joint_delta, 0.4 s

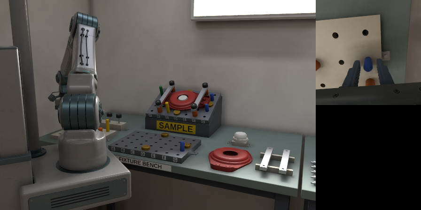R joints -69 42 21 96 -20 46 61, 117 542 46, 0 0 -100, -61 79 0, 32. Torso joints 500. Base. Camera -140 -925 455, 44 87 -22, 90 -45 0

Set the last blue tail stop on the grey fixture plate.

R497498496504496495504468 B500500500
